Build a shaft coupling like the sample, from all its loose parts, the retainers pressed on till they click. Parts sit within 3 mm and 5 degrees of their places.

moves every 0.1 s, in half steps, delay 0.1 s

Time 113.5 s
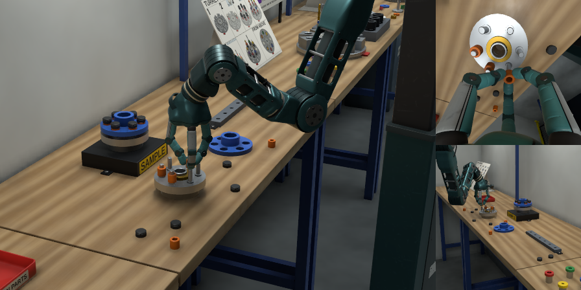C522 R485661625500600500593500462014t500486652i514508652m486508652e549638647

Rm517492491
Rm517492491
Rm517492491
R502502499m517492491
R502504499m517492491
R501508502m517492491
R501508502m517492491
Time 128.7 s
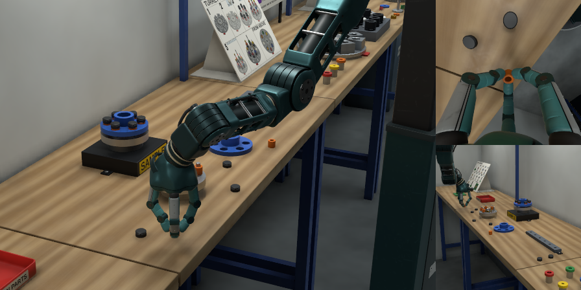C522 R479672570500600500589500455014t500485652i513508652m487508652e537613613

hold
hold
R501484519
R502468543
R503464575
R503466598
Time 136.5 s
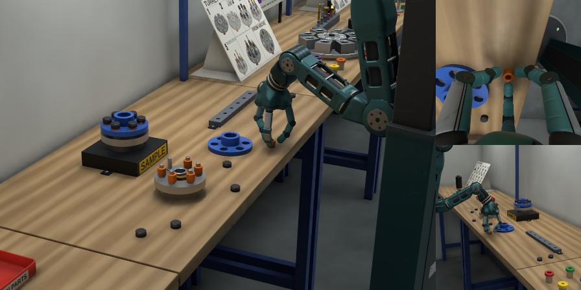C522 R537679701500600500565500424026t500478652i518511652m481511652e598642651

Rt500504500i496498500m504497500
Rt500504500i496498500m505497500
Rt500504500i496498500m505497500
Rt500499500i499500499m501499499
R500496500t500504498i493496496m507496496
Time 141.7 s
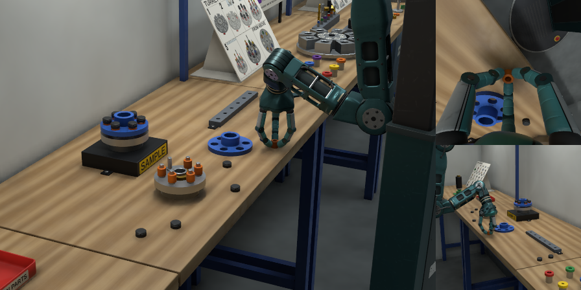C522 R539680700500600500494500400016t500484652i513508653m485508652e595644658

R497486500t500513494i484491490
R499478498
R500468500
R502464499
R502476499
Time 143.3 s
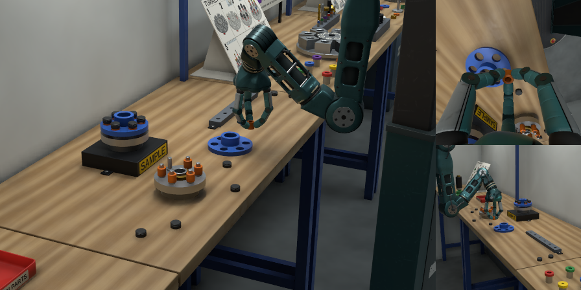C522 R520663692500600500520500402014t500485652i513507652m486508652e577646666

R415484446498466501500
R417488442498466501500
R418488436498466501500
R422488431500466503500
R426488428500466503500
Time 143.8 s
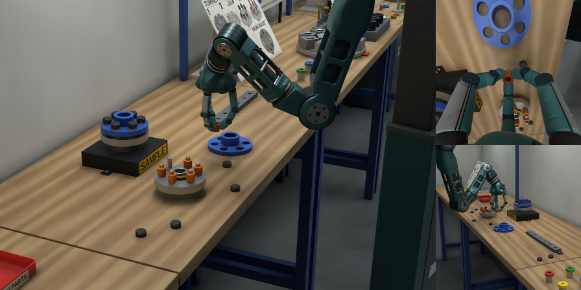C522 R497659677501600500550500413014t500485652i513507652m486508652e559643664

R432490421498466501500
R436494418498466501500
R440498415498466501500
R444498414498466501500
R454502422498466501500
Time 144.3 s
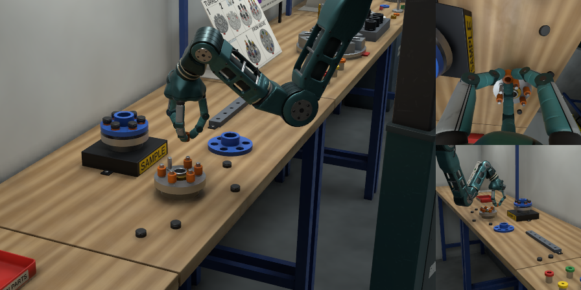C522 R480658656501600501574500433014t500485652i513507652m486508652e546638657

R467506435498466501500
R478512457498472501500
R487514475498482501500
R494512489498490501500
R498510497
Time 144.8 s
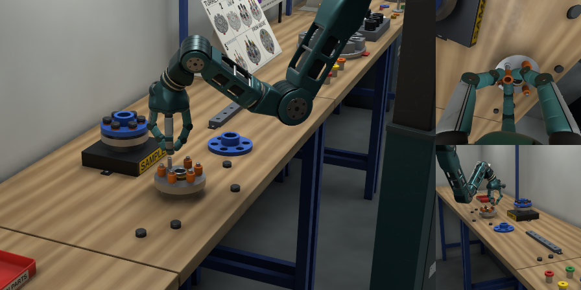C522 R473660643501600500588500452014t500485652i512507652m486508652e542636652

hold
hold
R501500502
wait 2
R500502500
R500504500
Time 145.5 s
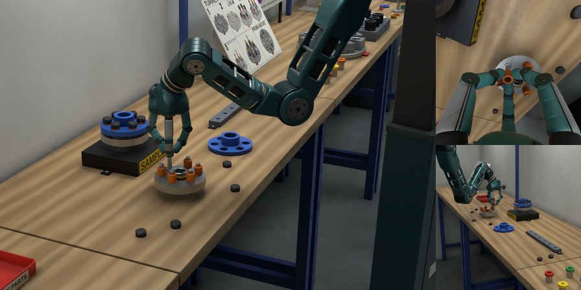C522 R472661643500600500588500453014t500485652i512507652m486508652e542636653

R502506499
R502506499
R500508500
R500510503
hold
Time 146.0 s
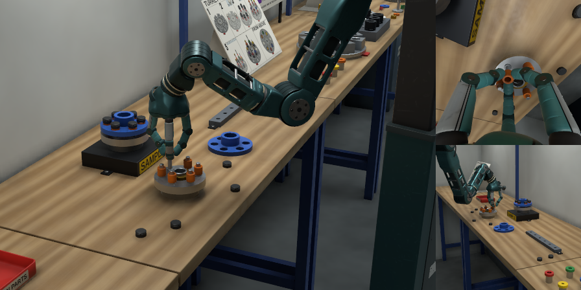C522 R473663642500600500588500453014t500485652i512507652m486508652e543637653

hold
Ri485491492m515490491
hold
R500502500
R499510498
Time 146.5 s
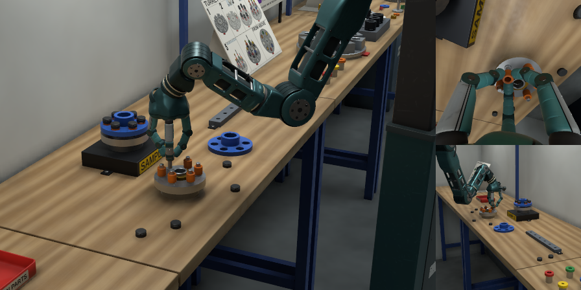C522 R473664643500600500588500453014t500485652i513507652m486508652e543637653

R500520497
R500524497
R500522497t500509496i489493494m512492494
R500514500t500503499i496498498m504497498
R500508500t500499500i501500500m499500500
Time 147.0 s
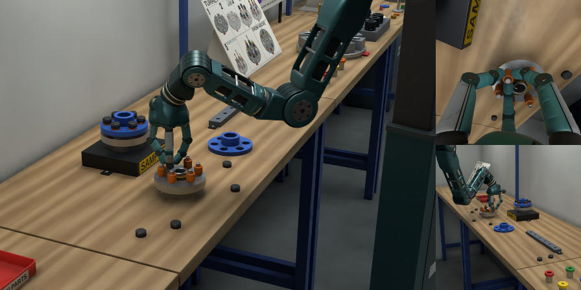C522 R472669642500600500588500453014t500484652i513507652m486508652e545638653

Rt500499500i501501500m499501500
Rt500498500i501501500m498501500
Rt500498500i502501500m498501500
R498500501t500496500i503502500m497502500
R500496503m496502500
R501488502t500499500m496502500
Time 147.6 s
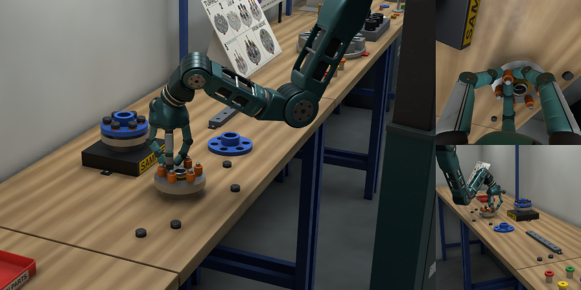C522 R472669642500600500588500453020t500481652i515509653m484509652e545638653

R500478500i502501500m499501500
R502468503500502500500t500498500i503502500m498501500
R511468519500510500500t500492500i508505500m494504501
R524472539500518500500t500486500i512507500m489506501
R538480564500528500500t500484500i514508500m486508500
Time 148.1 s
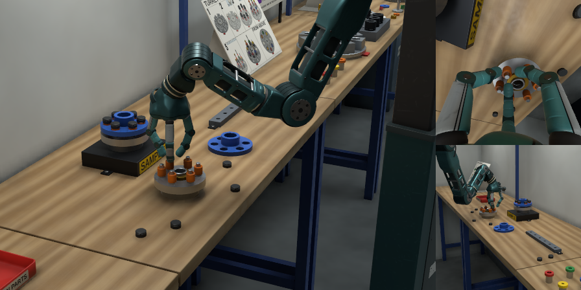C522 R473663644500600500587500451030t500477652i520511653m480512652e544637653

R548488581500534500500
R553496588502536499500
R554500587502536499500
R556504586502538499500
R558506584502538499500
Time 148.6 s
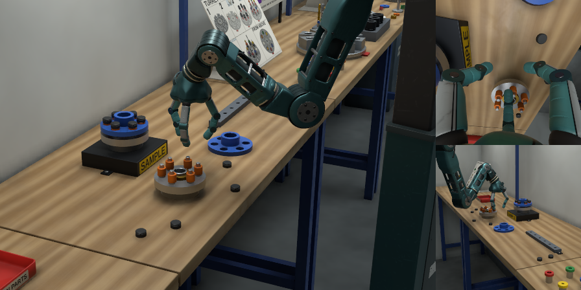C522 R486660664499600500569500428061t500461653i533519653m466520652e551641660

R556510586502536499500
R554514587502536499500
R553516585502538499500
R551518582500538500500
R544522572500536500500
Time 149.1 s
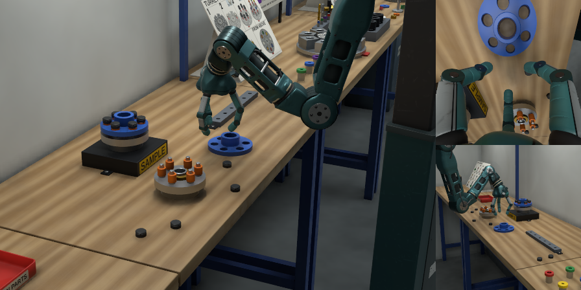C522 R501663687500600500540500408062t500461653i534519653m466520652e562644666

R536524558502534499500
R523524538502528499500
R513522520502520499500
R506514508502512499500
hold
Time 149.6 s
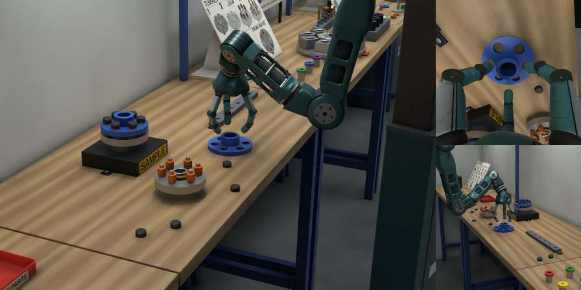C522 R509669700500600499513500401062t500461653i534519653m466520652e567645668

hold
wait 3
R497500500
hold
hold
hold
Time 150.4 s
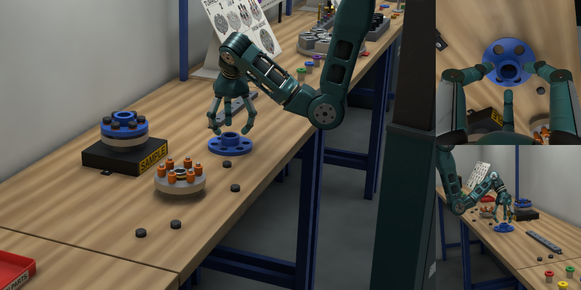C522 R509670700500600500511500401062t500461653i534519653m466520652e567645668

R500510500
R502522499
R502530499
R500528500t500503500i497498500m502499500
R500520500t500505500i495497500m504498500
R500510500t500505500
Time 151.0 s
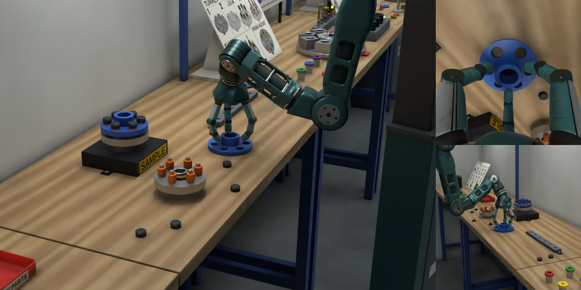C522 R509675700500600500511500401061t500461653i533519653m466520652e569645668

Rt500505500i495497500m504498500
Rt500505500i495497500m504498500
Rt500505500i495497500m504498500
Rt500505500i500500499m504498500
Rt500500499i500500499m504498500
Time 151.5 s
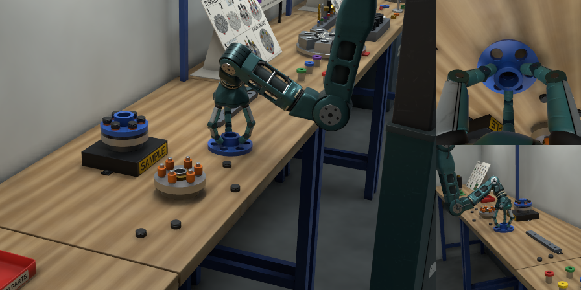C522 R509676700500600500511500401047t500469653i528516653m472516652e570645667

Rt500507497i489494496m508495497
R500496500t500521491i472484486m524486488
R500492500t500533483i459476473m537479475
R500484500t500536481i457475469m541477471
R500472500
R500460500
R500452500
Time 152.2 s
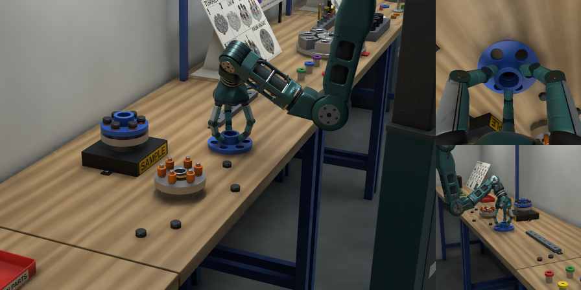C522 R509674700500600500511500401042t500472652i526515652m474515652e569645668

R502464499
hold
hold
hold
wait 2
R503494500
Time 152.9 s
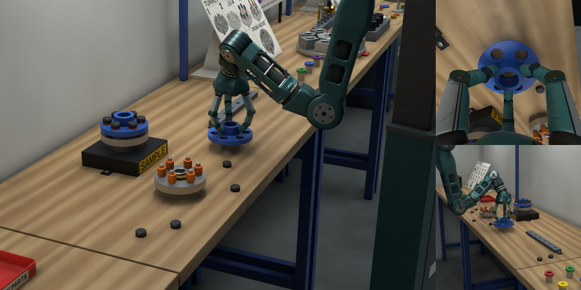C522 R509669700500600500511500401042t500472652i526515652m474515652e566645668

hold
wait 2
R486480488500490500500
R469466475500480500500
R449458458500472500500
R437460442500468500500
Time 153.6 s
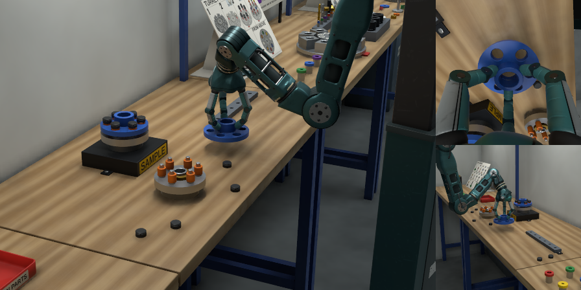C522 R505665697500600500521500402042t500472652i526515652m474515652e563644668

R436464430500466500500m541477470
R440468425498464501500
R444470422498464501500
R449472418498464501500
R456474413498464501500
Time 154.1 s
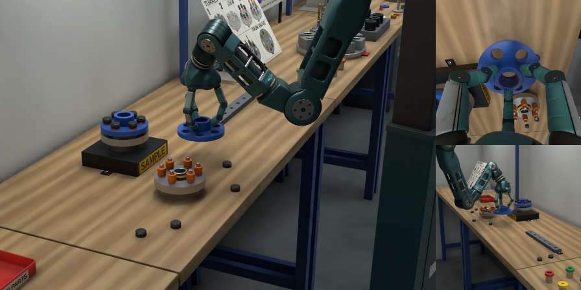C522 R489657678501600500551500414042t500472652i526515652m474515652e550641665

R462476411498464501500
R471480407498464501500
R479484401498464501500t500533482i458476469m541478470
R487486398498464501500m541478470
R491488400498464501500m541478470
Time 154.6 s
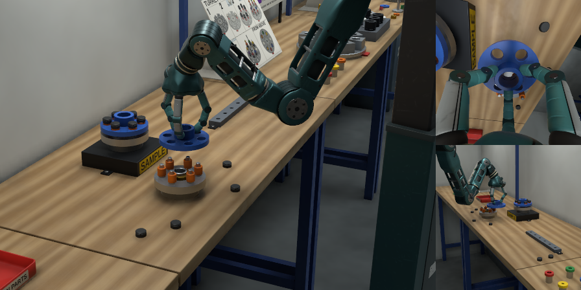C522 R480654653500600500576500435042t500472652i526515652m474515652e543637656

R496496414500464500500m541478470
R499504431500466500500m541478470
R502510456498472501500m541478470
R503512478498480501500m541478470
R502512493m541478470
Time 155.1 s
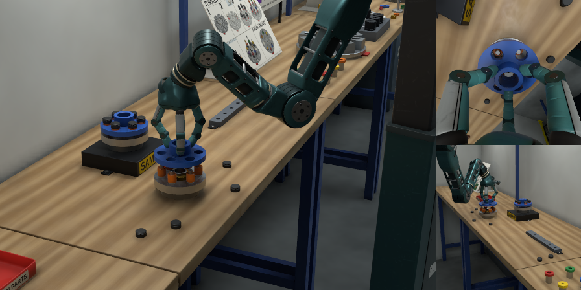C522 R479655634500600501592500460042t500472652i526515652m474515652e543636649

R503506500m541478470
R501500502498500501500m541478470
Rm541478470
Rm541478470
Rm541478470
Rm541478470
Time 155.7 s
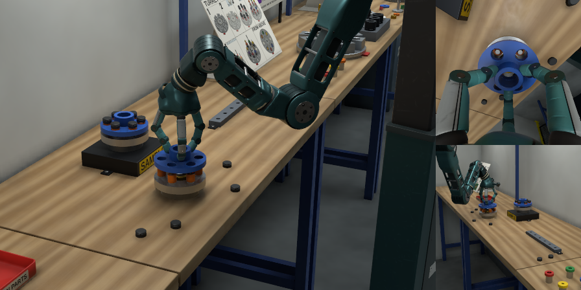C522 R479658634500600500593500463042t500472652i526515652m474515652e545637650

Rm542478470
Ri458477470m542478470
R501492502i458477470m542478470
Ri458477470m542478470
Ri458477470m542478470
Ri458477470m542478470
Ri458477470m542478470
R503496500i458477470m542479470
R500502500500498500500i458477470m542479470
R500506500i458477470m542479470
R501506502i458477470m542479470
R501504502i458477470m542479470
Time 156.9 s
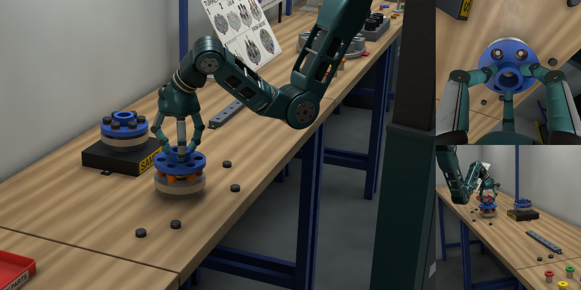C522 R478659634500600500593500463042t500472652i526515652m474515652e546637650

R501502502i458477470m542479470
R501500502i457477470m542479469
R502500499i458477470m542479469
R502500499i458477470m542479470
Ri458477470m542479470
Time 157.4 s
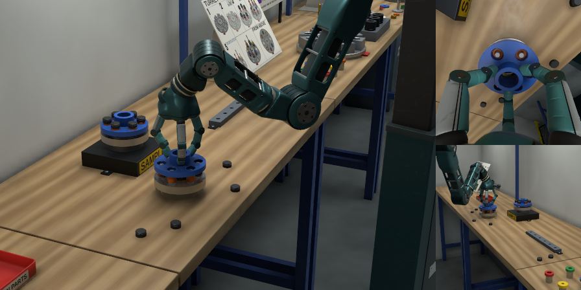C522 R478661634500600500593500463042t500472652i526515652m474515651e546638650

R501498502i458477470m542479470
Ri458477470m542479470
Ri458477470m542479470
Ri458477470m542479470
Ri458477470m542479470
R501494502i458477470m542479470
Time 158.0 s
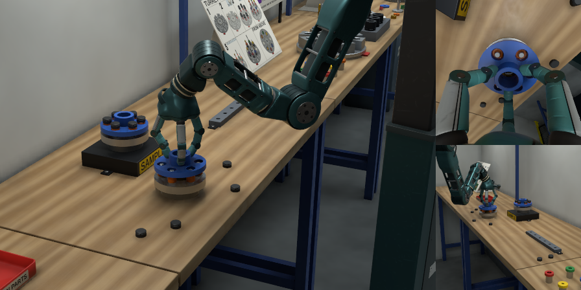C522 R478661634501600500593499463042t500472652i526515652m474515651e546638650

R500492500i458477470m542479470
R498494501i457477470m542479470
R500496500i457477470m542479470
Ri457477470m542479470
Ri457477470m542479470
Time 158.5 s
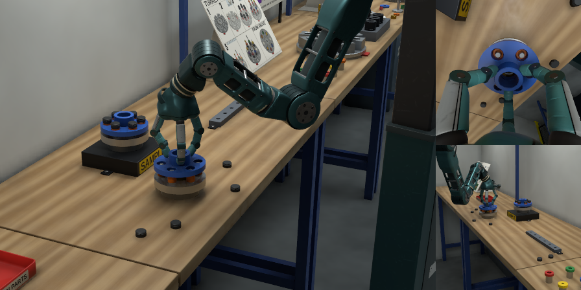C522 R478661634501600500593499463042t500472652i526515652m474515651e546637650

R501496502i457477470m542479470
Ri457477470m542479470
Ri457477470m542479470
R501498502i457477470m542480470
R500500500i457477470m542480470
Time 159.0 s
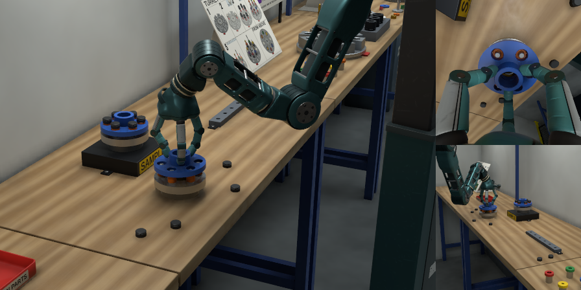C522 R478661634501600500593499463042t500472652i526515652m474515651e546638650

R502502499i457477470m542480470
Ri458477470m542480470
Ri458477470m542480470
Ri458477470m542480470
Ri458477471m542480470
R501496502i458477471m542480470
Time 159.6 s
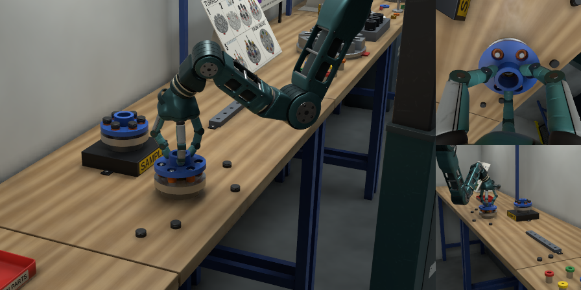C522 R478661634501600500593499463042t500472652i526515652m474515651e546637650

R501490502i458477471m542480470
R498490501i458477470m542480470
R498494501i457477470m542480470
R499496498i457477470m542480470
Ri457477470m542480470
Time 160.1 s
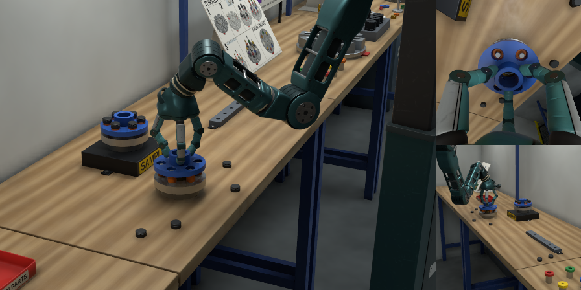C522 R478661634501600500593499463042t500472652i526515652m474515651e546637650

Ri457477470m542480470
R503496500i457477470m542480470
Ri457477470m542480470
R502496503i457477470m542480470
R500496503i457477470m542480470
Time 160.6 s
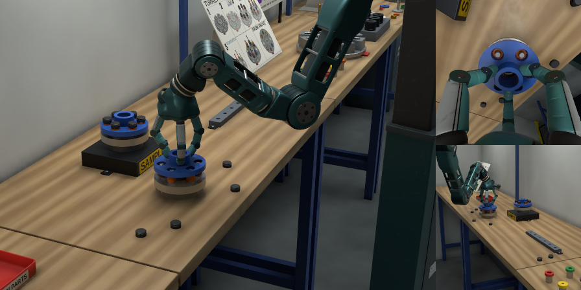C522 R478661634500600500593499463042t500472652i526515652m474515651e546638650

R498496501i457477470m542480470
R499498498i457477470m542480470
R500500500i457477470m542480470
R501502502i457477470m542480470
Ri457477470m542480470
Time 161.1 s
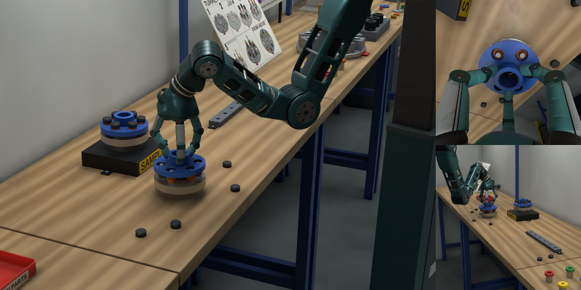C522 R478661634501600500593499463042t500472652i526515652m474515651e546637650

Ri457477470m542480470
Ri457477470m542480470
Ri457477470m542480470
R502496499i457477470m542480470
R502490499i457477470m542480470
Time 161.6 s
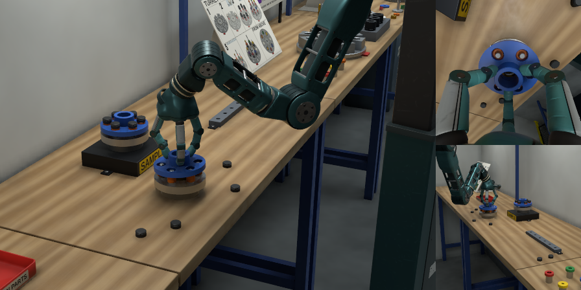C522 R478661634501600500593499463042t500472652i526515652m474515651e546637650

R502490499i457477470m542480470
Ri457477470m542480470
R502494499i457477470m542480470
Ri457477469m542480469
R502496499i457477469m542480469
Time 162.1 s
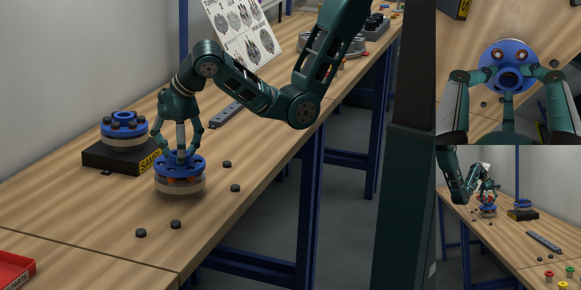C522 R478661634501600500593499463042t500472652i526515652m474515651e546637650

R503496500i457477470m542480470
R502496503i457477470m542480470
R500494503i457477469m542480469
R498494501i457477469m543480469
R499492498i457477469m543480469
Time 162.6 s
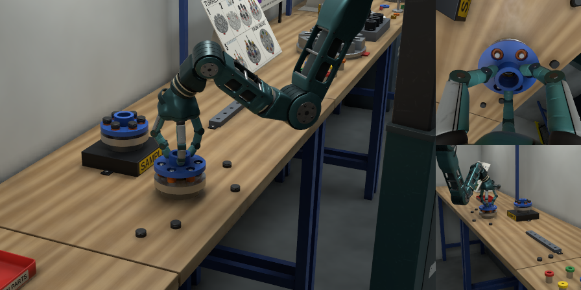C522 R478661634500600500593500463042t500472652i526515652m474515651e546638651

R499494498i457477469m542480469
R502496499i457477469m542480469
R503498500i457477469m543480469
Ri457477469m543481469
Ri457477469m543481469
